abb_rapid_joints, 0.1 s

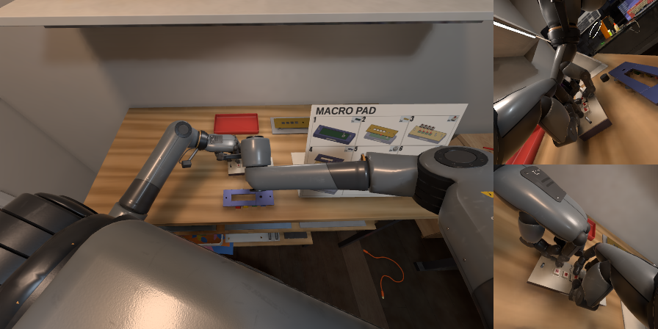R joints 76 18 -99 98 36 -67 101, 476 158 24, -7 1 -100, 97 25 -7, 0, tips 17 35 107, 25 57 108, 6 44 67, -13 42 60. L joints -8 26 4 115 78 -71 -57, 476 209 31, 19 -36 -91, -43 80 -41, 0, tips 23 -43 81, 23 -47 124, 6 -44 75, -13 -41 67. Torso joints 634. Head 22 56. Camera 115 26 596, 52 21 -83, 37 -93 0
T_ROB_R: MoveAbsJ [76.4,18.4,-98.6,98.2,36.3,-66.6,100.7], vmax, fine, tool0;
T_ROB_R: g_MoveTo 0.0;
T_ROB_R: Set_thumb [17.0,34.9,107.4];
T_ROB_R: Set_index [24.8,56.7,108.3];
T_ROB_R: Set_middle [5.6,43.9,67.3];
T_ROB_R: Set_ring [-13.4,41.7,59.9];
T_ROB_L: MoveAbsJ [-7.8,26.1,3.9,115.3,78.1,-70.9,-57.2], vmax, fine, tool0;
T_ROB_L: g_MoveTo 0.0;
T_ROB_L: Set_thumb [23.1,-43.3,80.7];
T_ROB_L: Set_index [23.5,-46.8,123.6];
T_ROB_L: Set_middle [5.6,-44.0,74.6];
T_ROB_L: Set_ring [-13.1,-40.6,66.9];
Set_torso [633.7];
Set_head [21.9,56.0];

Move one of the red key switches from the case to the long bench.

T_ROB_R: MoveAbsJ [76.3,18.3,-98.7,97.9,36.2,-66.5,100.6], vmax, fine, tool0;
T_ROB_R: Set_thumb [17.5,37.4,106.1];
T_ROB_R: Set_index [24.9,55.0,107.8];
T_ROB_R: Set_middle [5.6,43.9,67.2];
T_ROB_R: Set_ring [-13.2,41.6,60.1];
T_ROB_L: MoveAbsJ [-7.7,26.1,3.7,115.0,78.0,-70.9,-57.4], vmax, fine, tool0;
T_ROB_L: Set_thumb [23.4,-43.8,80.6];
T_ROB_L: Set_index [23.4,-47.6,123.5];
T_ROB_L: Set_middle [5.6,-43.6,75.2];
T_ROB_L: Set_ring [-13.2,-40.6,66.8];
